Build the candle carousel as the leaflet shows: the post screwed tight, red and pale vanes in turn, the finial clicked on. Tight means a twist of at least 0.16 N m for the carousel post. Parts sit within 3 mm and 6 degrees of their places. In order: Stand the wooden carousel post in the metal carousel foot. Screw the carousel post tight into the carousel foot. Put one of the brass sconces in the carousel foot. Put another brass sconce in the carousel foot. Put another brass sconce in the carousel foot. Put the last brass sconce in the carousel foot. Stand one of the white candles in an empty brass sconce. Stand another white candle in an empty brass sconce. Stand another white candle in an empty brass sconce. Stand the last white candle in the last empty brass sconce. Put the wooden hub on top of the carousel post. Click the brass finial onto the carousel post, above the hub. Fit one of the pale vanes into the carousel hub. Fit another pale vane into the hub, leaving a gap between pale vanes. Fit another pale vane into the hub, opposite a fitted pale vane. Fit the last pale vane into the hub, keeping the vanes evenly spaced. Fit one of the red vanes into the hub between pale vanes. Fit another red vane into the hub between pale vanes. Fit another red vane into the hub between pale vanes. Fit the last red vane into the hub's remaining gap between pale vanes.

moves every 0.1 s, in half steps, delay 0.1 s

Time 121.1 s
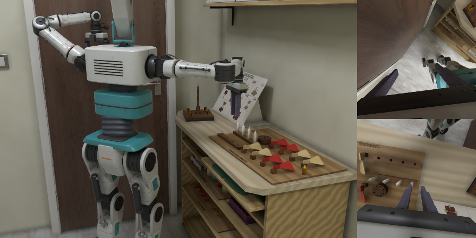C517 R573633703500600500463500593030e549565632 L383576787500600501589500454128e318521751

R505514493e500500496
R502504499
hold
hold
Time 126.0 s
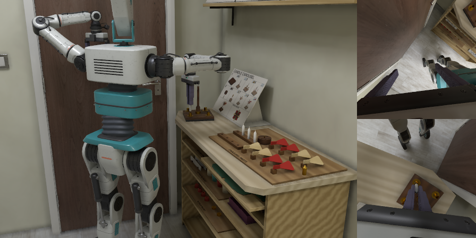C517 R516635775500600500449500586011e555566710 L383576787500600501589500454128e318520752

R500504500
R500506500
R500508500499500503500
R500508500
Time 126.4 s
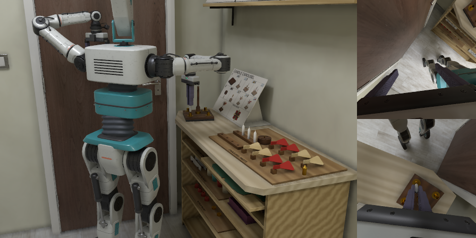C517 R516636775500600500449500586011e555567710 L383576787500600501589500454128e318520752

R500506500
hold
hold
hold
R499502498
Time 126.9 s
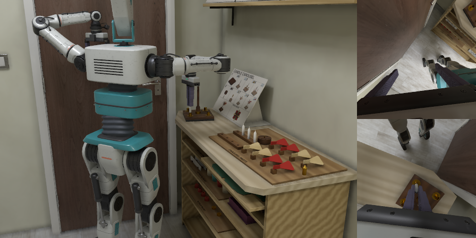C517 R516638775499600500449500586011e555567710 L383576787500600501589500454128e318520752

R499504498502500499500
R500508500
R500512500
R501516502
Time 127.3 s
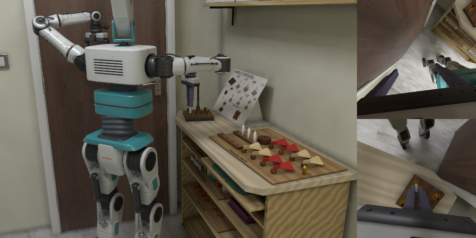C517 R516639775499600500449499586011e555568710 L383576787500600501589500454128e318520752

R501518502
R500516500
R500512500
R500508500
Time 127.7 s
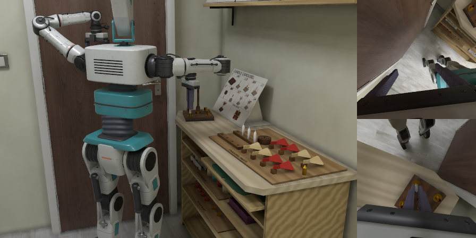C517 R516643775499600500449499586011e555570710 L383576787500600501589500454128e318520752

hold
hold
R500502500500500500517
hold
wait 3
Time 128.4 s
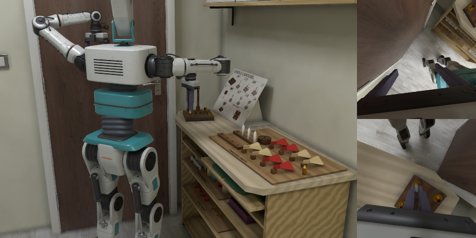C517 R516643775499600500449499586018e555570710 L383576787500600501589500454128e318520752

hold
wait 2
R502482499
R501466497
R499452498
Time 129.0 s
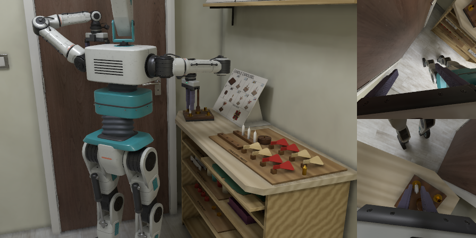C517 R516642775499600500449499586028e555569710 L383576787500600501589500454128e318520752

R500446500
R501446497
R506452490500500500505
R526462464500508500500
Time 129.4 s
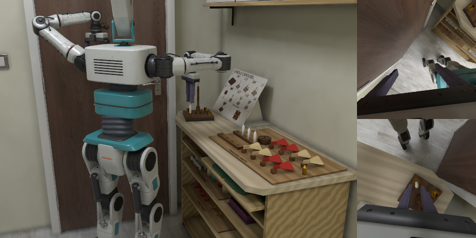C517 R516629774499600501449499586028e556564708 L383576787500600501589500454128e318520752

R549472434497518499500
R563482410498536501500
R574492395500552500497e527494375
R576496392500560500500
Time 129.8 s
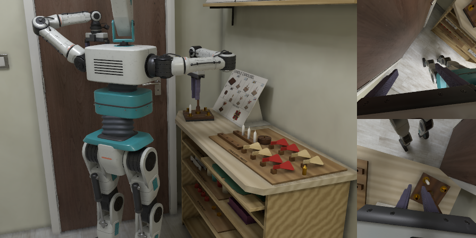C517 R525624761499600501462499593033e561563694 L383576787500600501589500454128e318520752

R576498392498562501500
R576500392497562499507
R574504393497560499500
R576508396497560499500
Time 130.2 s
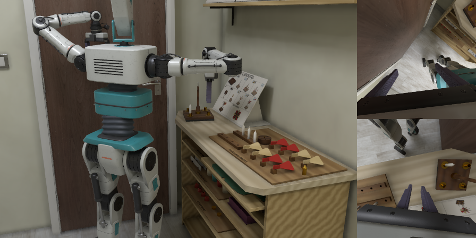C517 R545623735500600501514499599030e561563657 L383576787500600501589500454128e318520752

R578512400497562499500
R577514398497562499500
R576514396499560498500e455506411
R574518395499558498500e452508422
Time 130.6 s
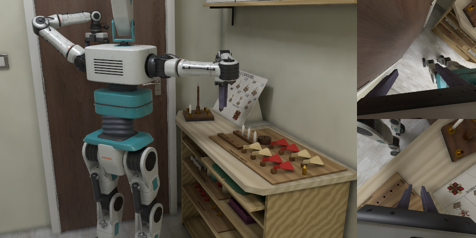C517 R562626713500600500557500582030e551564635 L383576787500600501589500454128e318520752

R570522397497556499500e455506436
R562528413497544499500e462502454 Le498500501
R553532433499528498500e473500471
R535530459499514498500e484498483
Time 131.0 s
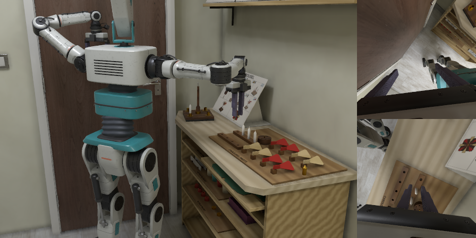C517 R578631692500600500583500555030e543565624 L383576787500600501589500454128e318520752

R517524477499506498500e495498491
R507512492e498500496
R502502499500500500500e500500500
R500500500e500500500
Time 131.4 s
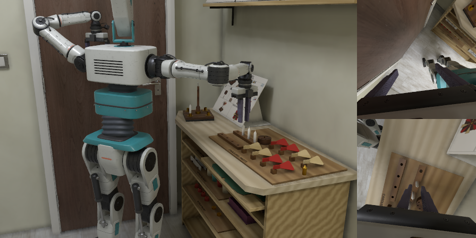C517 R581636688501600500586500551030e542565623 L383576787500600501589500454128e318521752

Re500500500
hold
hold
R501510502
R502524504
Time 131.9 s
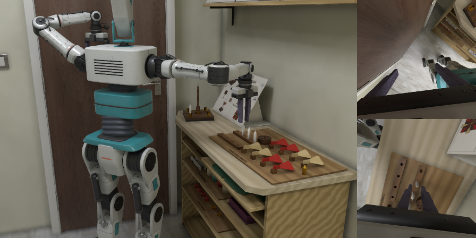C517 R581636688500600500586500551030e542565623 L383576787500600501589500454128e318521752

R502536504
R504542503
R503538501
R500530500
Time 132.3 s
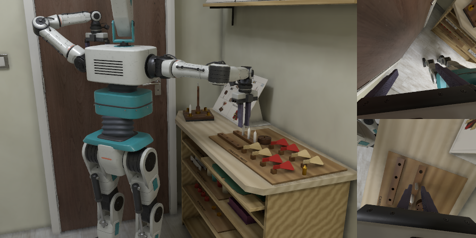C517 R582643689500600500586500551030e543565624 L383576787500600501589500454128e318521752

R500518500
R500510500
hold
hold
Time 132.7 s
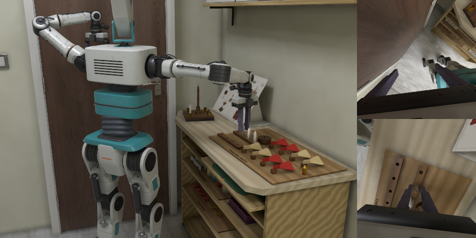C517 R582648689500600500586500551030e544564625 L383576787500600501589500454128e318521752

R500498500500500500470
hold
hold
hold
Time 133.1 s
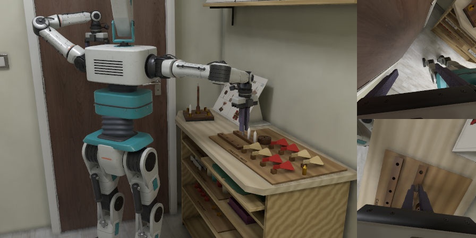C517 R582647689500600500586500551012e544564625 L383576787500600501589500454128e318521752

hold
hold
R500484500
R498464501
R493438504e495506491
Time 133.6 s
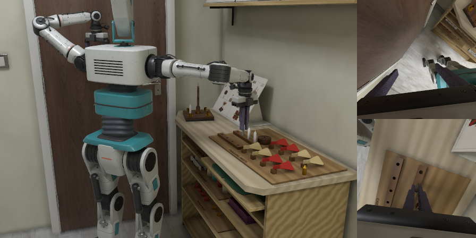C517 R582644689501600500586500551012e543564624 L383576787500600501589500454128e318521752

R483416511e495510496
R462414531
R442424553
R426444578
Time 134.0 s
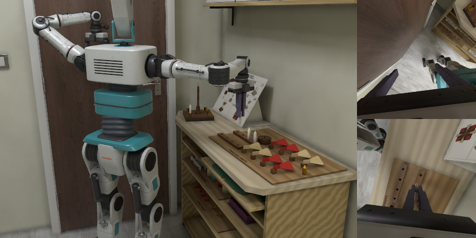C517 R576628693501600500586499551012e543565624 L383576787500600501589500454128e318520752

R416460594
R412472603
R412480608
R412488608
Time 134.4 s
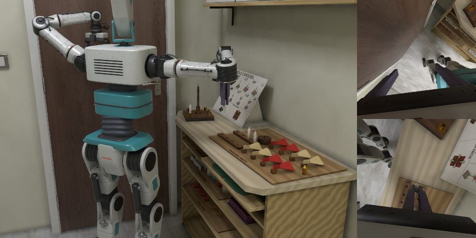C517 R555619717501600499586499551012e555564642 L383576787500600501589501454128e318520752

R414492607e544488617
R417492612e534484629
R417492616e522484640
R420496617
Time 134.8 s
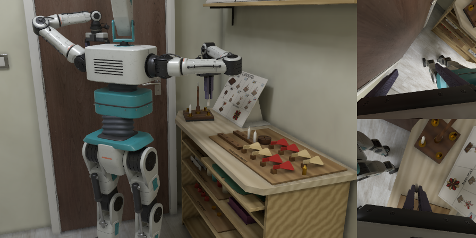C517 R539617738501600499586500551012e562562664 L383576787500600501589501454128e318520752

R428498620
R431500622
R434504623
R442512626e454494622
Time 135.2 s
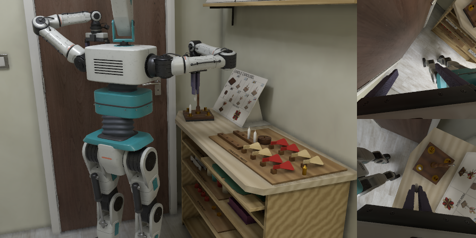C517 R522617764500600498586501552012e560560696 L383576787500600501589501454128e318520752

R450522628
R466536624
R482552616
R503564591
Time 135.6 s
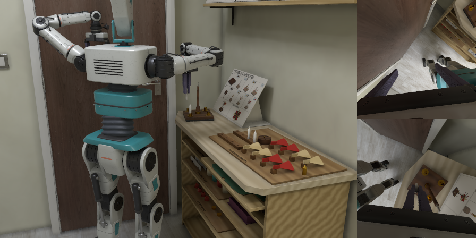C517 R512623791500600498586501551012e547560722 L383576787500600501589501454128e318520752

R518564563
R520552534
R517534516
R512516505
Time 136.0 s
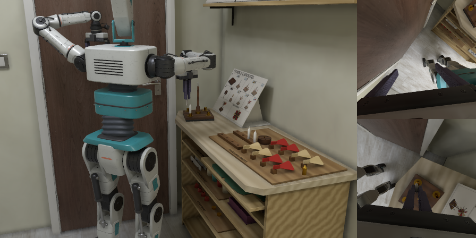C517 R514635803500600499586500551012e539567732 L383576787500600501589500454128e318520752

R507506501
hold
hold
hold
hold
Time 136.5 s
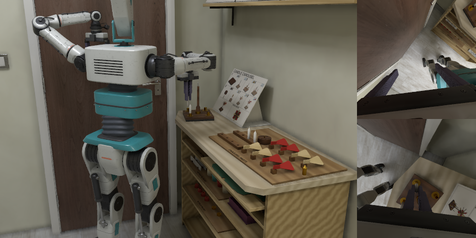C517 R514636804500600500586500551012e539567732 L383576787500600501589500454128e318520752

hold
R501502497
R501506497
R501508497
R501508497
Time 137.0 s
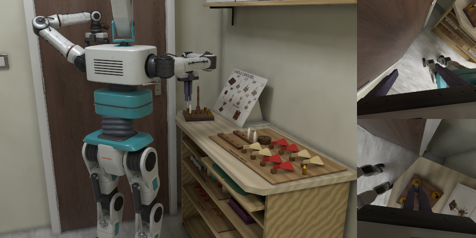C517 R514637803500600500586500551012e539567731 L383576787500600501589500454128e318520752

R502506499
hold
hold
hold
R497502499503500501500
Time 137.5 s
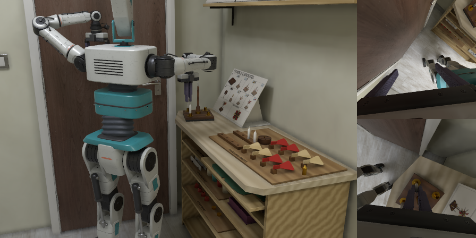C517 R515638803500600500586500551012e540568731 L383576787500600501589500454128e318520752

hold
R500508500
R500514500
R500518500
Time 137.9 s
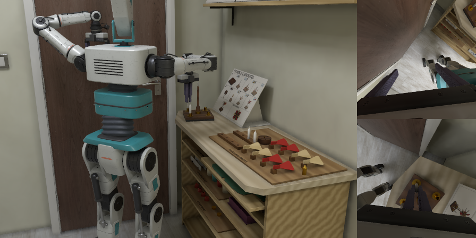C517 R514639803500600501586500551012e540569731 L383576787500600501589500454128e318520752

R500518500
R500516500
R498512501
hold
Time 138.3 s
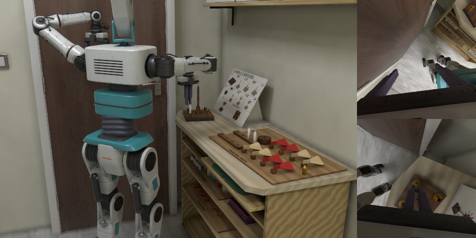C517 R514643803500600501586500551012e540570731 L383576787500600501589500454128e318520752

hold
R500500500500500500517
hold
hold
hold
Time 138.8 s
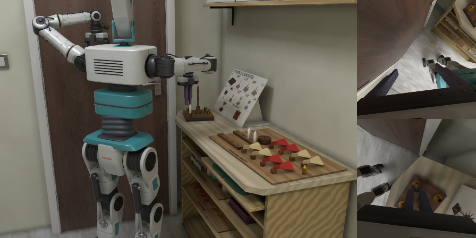C517 R514643803500600501586499551029e540571731 L383576787500600501589500454128e318520752

hold
hold
R500486500
R500468500
R500454500
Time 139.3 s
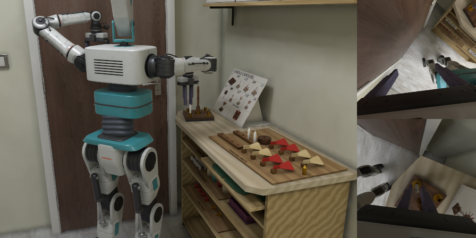C517 R514641803500600501586500551029e540569731 L383576787500600501589500454128e318520752

R501446497
R502430487
R502418474500502500505
R503422446500506500500
